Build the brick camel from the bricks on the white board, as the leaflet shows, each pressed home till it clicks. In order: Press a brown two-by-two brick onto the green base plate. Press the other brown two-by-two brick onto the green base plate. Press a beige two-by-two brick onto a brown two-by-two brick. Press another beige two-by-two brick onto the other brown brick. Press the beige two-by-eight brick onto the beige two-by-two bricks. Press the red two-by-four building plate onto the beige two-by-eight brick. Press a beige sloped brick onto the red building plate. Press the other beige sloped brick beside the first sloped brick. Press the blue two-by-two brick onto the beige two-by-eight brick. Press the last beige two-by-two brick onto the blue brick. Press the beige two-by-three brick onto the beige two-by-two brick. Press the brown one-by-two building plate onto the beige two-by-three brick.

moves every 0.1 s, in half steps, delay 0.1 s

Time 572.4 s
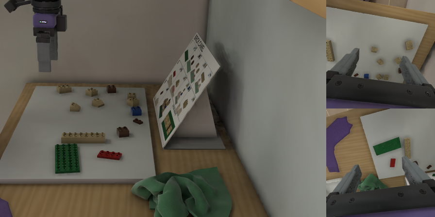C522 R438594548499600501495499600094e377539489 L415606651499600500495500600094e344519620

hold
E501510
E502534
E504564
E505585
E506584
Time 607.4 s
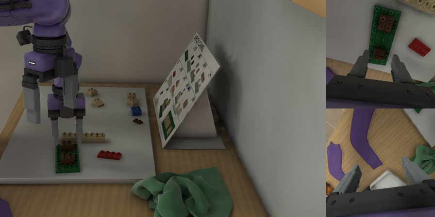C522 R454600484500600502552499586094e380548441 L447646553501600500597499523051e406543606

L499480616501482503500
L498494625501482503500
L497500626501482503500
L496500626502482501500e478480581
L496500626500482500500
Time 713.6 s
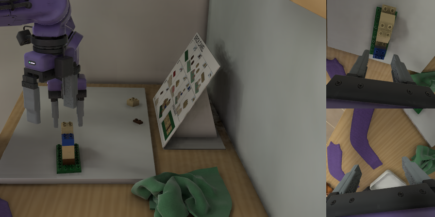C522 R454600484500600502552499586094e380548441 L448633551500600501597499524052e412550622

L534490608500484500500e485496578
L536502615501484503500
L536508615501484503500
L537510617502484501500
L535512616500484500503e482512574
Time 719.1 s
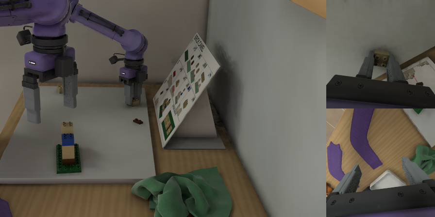C522 R454600484500600501552499586094e380549441 L484660665499600501567500574031e406576666

L498442499
L498418499500504500500e483468511
L498398499500508500500
L498386499500514500500
L498382495499514502500
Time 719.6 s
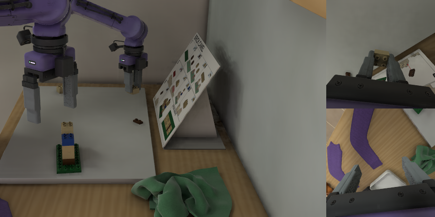C522 R454600484500600501552499586094e380548441 L484647665500600501569499573031e403571667

L490390473499516502500
L485406448499516502500
L475438421500516500500e480462502
L468466404500516500500
L464486394500516500500
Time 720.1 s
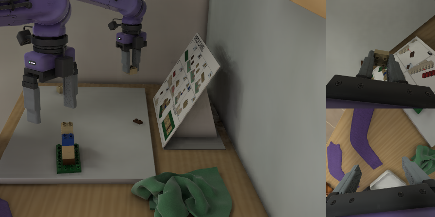C522 R454600484500600501552499586094e380548441 L481628657500600501576499565031e400562667

L461496389499516502500
L460498386499516502500
L461500384499516502500e502480484
L463500383500516500500
L464500381500516500500
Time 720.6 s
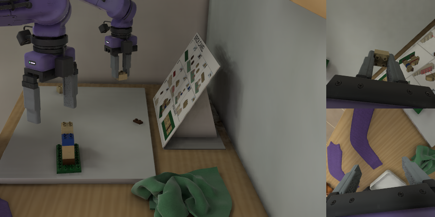C522 R454600484500600501552499586094e380548441 L474627635500600502583499556031e398556666

L464500381498516499500
L461502382499516502500e517482466
L462500385497516501500
L462500387499516502500
L462500387500516500500
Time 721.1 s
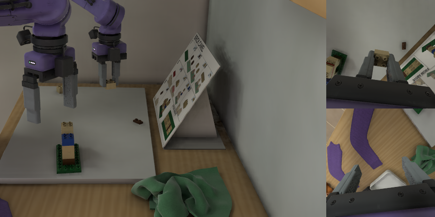C522 R454600484500600501552499586094e380548441 L467627612500600501588500547031e400552659

L462498387500516500500e519484452
L462498385498516499500
L465498384498516499500
L465500384498516499500
L465502384500516500500e525492435
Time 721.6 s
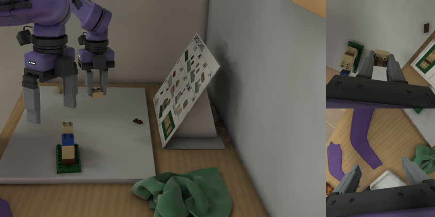C522 R454600484500600501552499586094e380549441 L460627590500600501593499537031e404549649

L462504385500516500500
L462504387499516502500
L461506389497516501500
L463506389498516499500
L464510387498514499500e517508421
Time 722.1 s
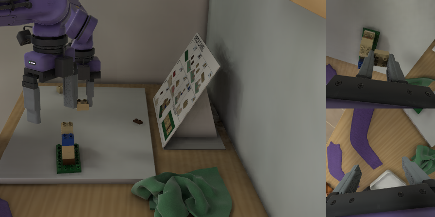C522 R454600484500600501552499586094e380548441 L453628568500600501596500527031e409548635

L466518392500512500500
L472532412
L479544439
L487544466
L493536485
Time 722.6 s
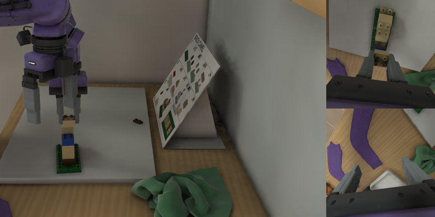C522 R454600484500600501552499586094e380548441 L448633550500600502598500521031e412550621

L498522495
hold
hold
hold
hold
L502504501
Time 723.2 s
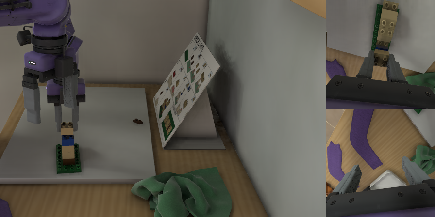C522 R454600484500600502552499586094e380548441 L447637548500600501598500521031e413552619

L502508501
L503508499
L503506499
hold
L500502500
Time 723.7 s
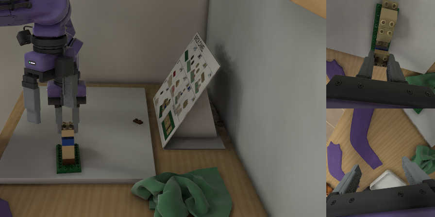C522 R454600484500600502552499586094e380548441 L447638548500600501598500521031e414552618

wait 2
L498504499
L498506499
L498510499
L498510499
L498512499
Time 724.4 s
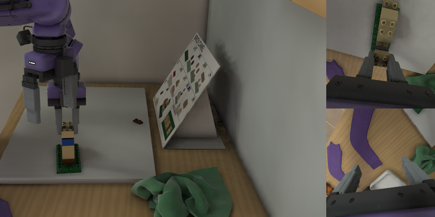C522 R454600484500600501552499586094e380548441 L447639548500600502598500521031e414552618

L498514499
L498518499
L498520499
L498522499
L498522499e508514503
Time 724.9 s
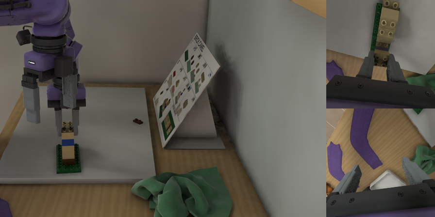C522 R454600484500600501552499586094e380548441 L447640548500600501598499521031e414553618

hold
hold
L498524499499498502500
hold
hold
hold
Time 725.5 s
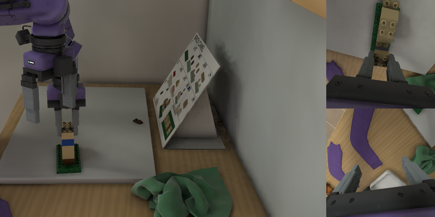C522 R453600484500600501552499586094e380548441 L447640548501600501598499521031e414553618

L503502499500500500500
hold
hold
L503502499
L500500500
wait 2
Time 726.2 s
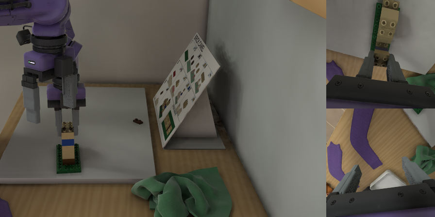C522 R454600484500600501552499586094e380548441 L447640548501600501598499521031e414553618

hold
L500500500500500500521
hold
hold
hold
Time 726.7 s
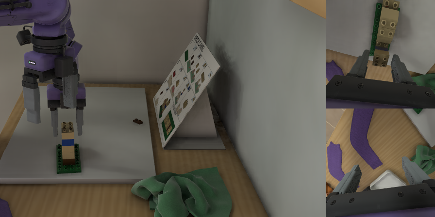C522 R454600484500600501552499586094e380548441 L447640548501600501598499521052e414553618

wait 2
L500504500
L498504499
L498486499499498502500
L497460501
L498428512500492500500
L494412530500486500500
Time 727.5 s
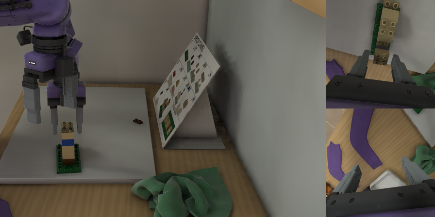C522 R454600484500600502552499586094e380548441 L447637548500600501598500522052e414552618

L487426559500474500500e465452556
L482454587500466500500
L479484607502460501500
L477500617501456503500e460470590
L474508622501456503500
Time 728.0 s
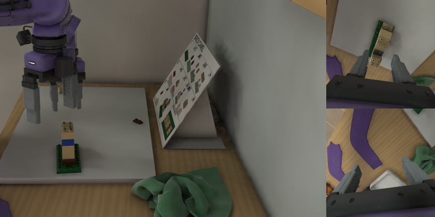C522 R454600484500600502552499586094e380548441 L445626562501600501592499540052e407543629

L469512623499454502500
L467512624500454500500e446484591
L467512622502454501500
L468512620502456501500
L470514621501456503500
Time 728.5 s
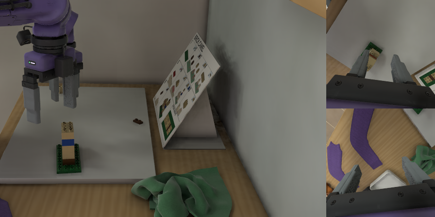C522 R454600484500600502552499586094e380548441 L439628585500600501575500566052e397539647

L471514623501456503500e432504584
L472514626501454503503
L470514627502454501500
L470514625502456501495e419518577
L471514623502456501500
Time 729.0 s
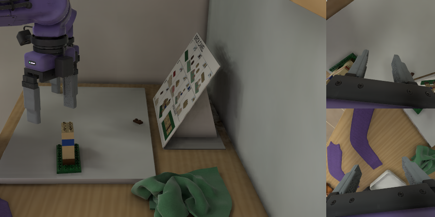C522 R454600484500600502552499586094e380548441 L434630609500600500552500585055e384539663

L472514622502456501500
L474514622502454501500e418530562
L474512620502456501500e418542562
L477510606501460503500e424594583
L480508593501466503500
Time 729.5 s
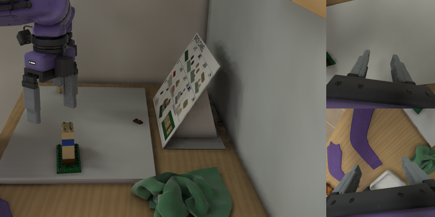C522 R454600484500600502552499586094e380548441 L429633632500600500525500597050e367545677

L481508582501470503503
L484508586502470501500
L483512596502466501500e448756539
L481512608503462499496e444710508
L474514620504458501500e436646490
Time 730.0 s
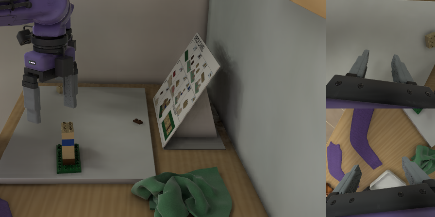C522 R454600484500600502552499586094e380549441 L426634649499600498504502600052e355584693

L470516627504454501500e431588486
L468516631504454501500
L467516628504452501500
L470514627503454503500
L472520620503454503500
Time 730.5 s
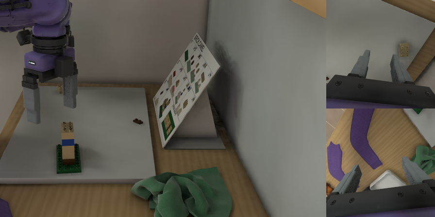C522 R454600484500600502552499586094e380549441 L420636672500600499475501597049e342606690

L476540608503454503500
L480558586504458501500
L486572557502468501500
L492568529502480501500
L497554509e493532485
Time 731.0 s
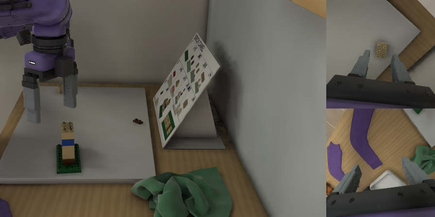C522 R454600484500600501552499586094e380549441 L417645690499600499450500586049e336613687

L499536502
hold
hold
hold
hold
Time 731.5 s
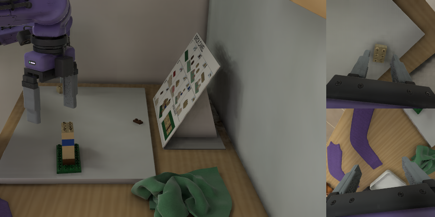C522 R454600484500600501552499586094e380548441 L417651691499600500447500585049e335617685

hold
L501508498500498500500
L501516498
L501526496
L499534496
L499538496
L499540496e496526486
